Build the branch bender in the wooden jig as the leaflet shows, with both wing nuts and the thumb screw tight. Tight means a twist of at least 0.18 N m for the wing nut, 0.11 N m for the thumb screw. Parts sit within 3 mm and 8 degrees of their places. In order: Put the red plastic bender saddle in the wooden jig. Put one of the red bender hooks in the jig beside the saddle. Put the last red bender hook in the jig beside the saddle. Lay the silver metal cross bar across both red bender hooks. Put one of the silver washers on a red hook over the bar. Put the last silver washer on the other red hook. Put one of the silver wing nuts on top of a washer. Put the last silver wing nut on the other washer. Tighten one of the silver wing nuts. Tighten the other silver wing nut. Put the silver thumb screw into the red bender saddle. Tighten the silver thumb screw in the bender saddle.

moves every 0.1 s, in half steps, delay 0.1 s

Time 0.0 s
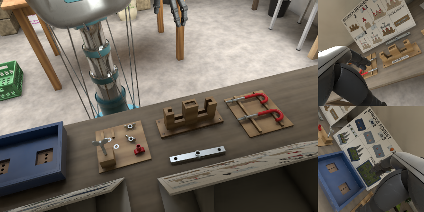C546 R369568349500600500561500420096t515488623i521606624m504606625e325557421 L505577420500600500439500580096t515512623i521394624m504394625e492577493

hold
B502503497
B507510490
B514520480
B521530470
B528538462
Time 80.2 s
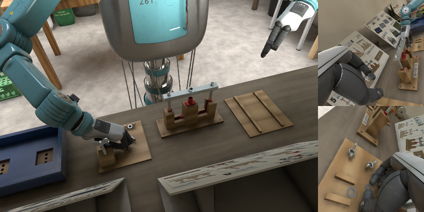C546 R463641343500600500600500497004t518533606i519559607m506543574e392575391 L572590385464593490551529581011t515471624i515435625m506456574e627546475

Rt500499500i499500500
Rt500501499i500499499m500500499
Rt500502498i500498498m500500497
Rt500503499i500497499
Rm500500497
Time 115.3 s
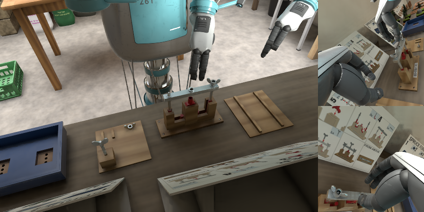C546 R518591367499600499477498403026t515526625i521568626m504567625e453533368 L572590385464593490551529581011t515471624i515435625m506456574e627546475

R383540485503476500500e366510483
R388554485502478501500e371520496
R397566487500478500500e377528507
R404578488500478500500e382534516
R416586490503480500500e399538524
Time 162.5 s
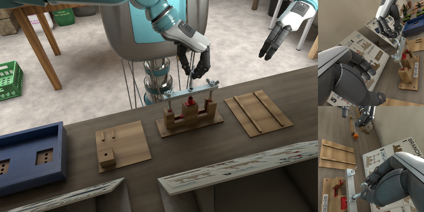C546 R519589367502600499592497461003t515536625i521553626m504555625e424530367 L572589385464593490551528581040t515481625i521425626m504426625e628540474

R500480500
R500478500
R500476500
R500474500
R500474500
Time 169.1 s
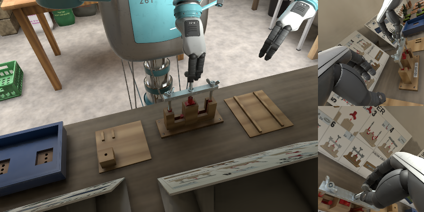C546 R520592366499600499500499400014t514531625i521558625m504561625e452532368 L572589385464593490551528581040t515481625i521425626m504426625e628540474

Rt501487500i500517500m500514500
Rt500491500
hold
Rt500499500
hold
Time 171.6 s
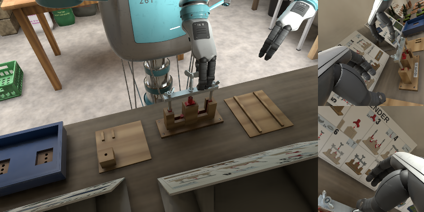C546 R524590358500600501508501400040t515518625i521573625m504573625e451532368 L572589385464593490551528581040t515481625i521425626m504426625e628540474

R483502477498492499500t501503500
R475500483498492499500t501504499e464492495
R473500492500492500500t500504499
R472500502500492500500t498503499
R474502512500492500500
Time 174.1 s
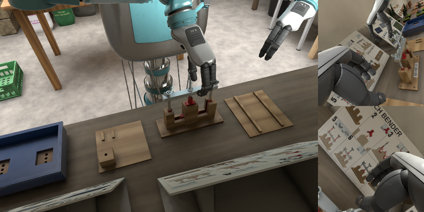C546 R520590355500600500541500409034t518524624i521573625m504573625e437531366 L572589385464593490551528581040t515481625i521425626m504426625e628540474

R480502520500492500500t496499500
R486500528501492498500t496497500
R496500531501492498500t497496501
R505502531500492500500t499495501
R516502527500492500500t500495501e516492500
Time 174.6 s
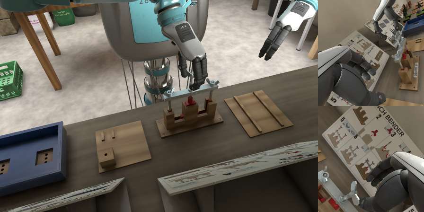C546 R517590362500600500547500412035t513523624i521573625m504573625e434532366 L572589385464593490551528581040t515481625i521425626m504426625e628540474

R523500523500492500500t501495500
R528498514500492500500t502496500
R529500507500494500500
R531500498500494500500t504499500
R529500488500492500500
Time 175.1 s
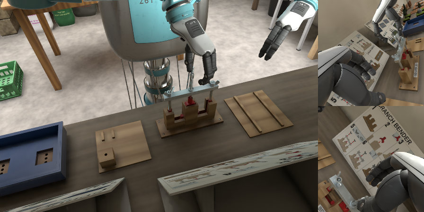C546 R524590365500600500553500415041t513517624i521573625m504573625e440531367 L572589385465593490551528581040t515481625i521425626m504426625e628540474

R523500480500492500500t504502500
R514500475500492500500t503503500
R507500471500492500500t502504500
R497500470498494499500t501505500
R488500474498494499500t500506500
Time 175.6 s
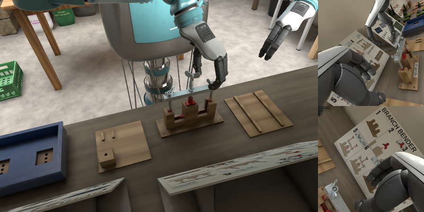C546 R527590359500600500559500419041t517517625i521573625m504573625e440532366 L572589385464593490551528581040t515481625i521425626m504426625e628540474

R479500479500492500500t499506500
R474502488500492500500
R471502496500492500500t497503499
R472502507500492500500t496500499
R474500514500492500500
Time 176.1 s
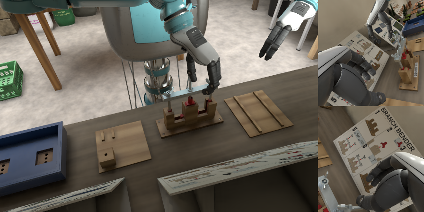C546 R521590356500600500565500424033t517525624i521573625m504573625e432532366 L572589385464593490551528581040t515481625i521425626m504426625e628540474

R480500523500492500500t497496500e482490503
R489500528502492501500t498495501
R499502531502492501500t499495501
R505502531500494500500t499495501
R515500529500494500500t500495501
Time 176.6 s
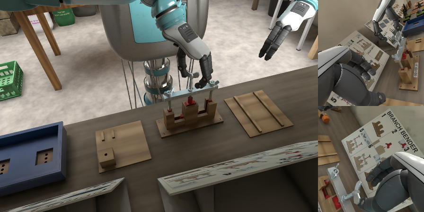C546 R519590363500600500570500428036t513522624i521573625m504573625e430531367 L572589385464593490551528581040t515481625i521425626m504426625e628540474

R523500523500492500500t501496500
R529500512500492500500t502497500
R530500505500492500500t503499500
R519500503t504500500
R507500501t504502500
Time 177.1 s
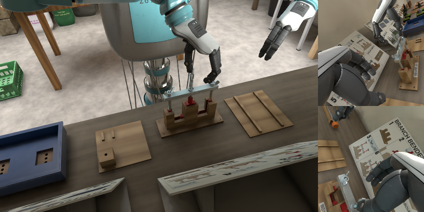C546 R525590366499600500574500433042t513517625i521573625m504573625e435532366 L572589385464593490551528581040t515481625i521425626m504426625e628540474

Rt504503500
hold
Rt503504500
Rt502504500
hold
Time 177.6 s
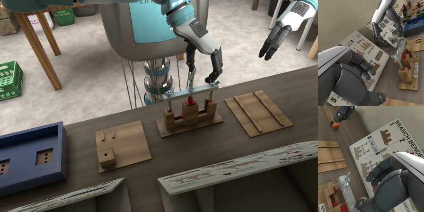C546 R525590366500600500574500433040t516518625i521573625m504573625e435532366 L572589385464593490551528581040t515481625i521425626m504426625e628540474

R507500498500498500500t501504499
R516500490500496500500
R523500483501494498500t500504499
R518500476501492498500
R508500473500492500500
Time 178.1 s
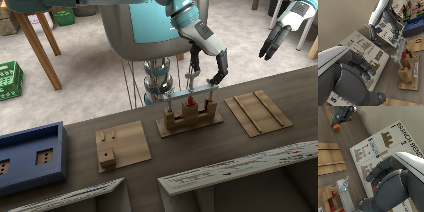C546 R528590363500600501577500436038t517520624i521573625m504573625e437533366 L572589385464593490551528581040t515481625i521425626m504426625e628540474

R499500470498492499500t499503500
R491500474498494499500
R482500479500494500500t498502500
R476500485500492500500t497500500
R471500493500492500500t497499500e472492502
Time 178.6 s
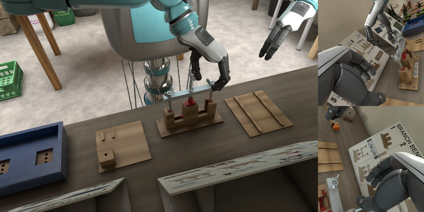C546 R526590357500600500581500441034t517524624i521573625m504573625e433533366 L572589385464593490551528581040t515481625i521425626m504426625e628540474

R470502503500492500500t497498500
R473502513500492500500t497497501
R479502521500492500500t498496501
R485502527500492500500t499495501
R495500530502492501500t500495500
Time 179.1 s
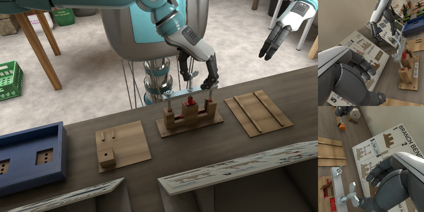C546 R520590361500600500585500447036t513522625i521573625m504573625e426532367 L572589385464593490551528581040t515481625i521425626m504426625e628540474

R502500531502492501500t501496500
R512500529500492500500
R521500524500494500500t502498500
R527500518500494500500t503498500
R530500511500492500500t503499500
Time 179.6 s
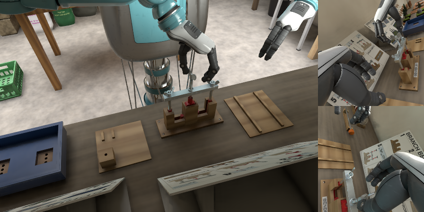C546 R524591368500600500589500454041t513517624i521573625m504573625e430532367 L572589385464593490551528581040t515481625i521425626m504426625e628540474

R530500499500492500500t504501500
R529500488500492500500t503503500
R524500481500492500500t503504500
R515498476498494499500t502505500
R507498474500494497500t501505500
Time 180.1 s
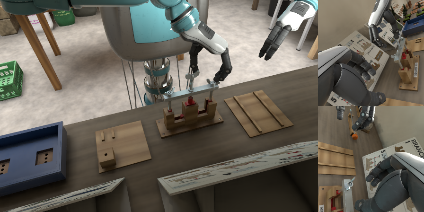C546 R529591365500600500591500460041t517517625i521573625m504573625e435533366 L572589385464593490551528581040t515481625i521425626m504426625e628540474

R497500470500492500500t499505499e494496500
R490502472500492500500t498505499
R480500477500492500500t497504499
R473502485500492500500t496502500
R470502495500494500500t496499500
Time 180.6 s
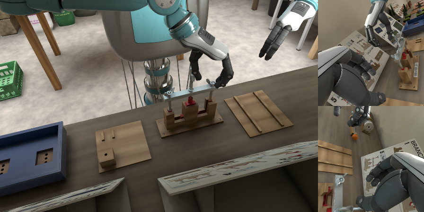C546 R526591359500600500594500467033t517525624i521573625m504573625e431533366 L572589385464593490551528581040t515481625i521425626m504426625e628540474

R471502506500494500500t496498500
R474500514500492500500t497496501
R479500521500492500500t498495501
R486500528500492500500t499495501
R495500530500492500500t501496500
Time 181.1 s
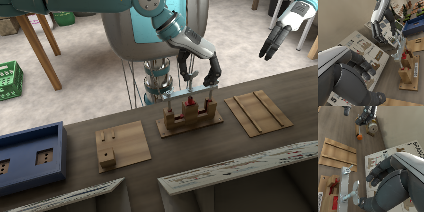C546 R520591363500600500596500473036t512522624i521573625m504573625e425533367 L572589385464593490551528581040t515481625i521425626m504426625e628540474

R504500532500492500500t502496500
R510500528502494501500
R513500519502494501500t503498500
R502504507500480500500t503500500i500496500m500495500e507488501
R484508494500456500500
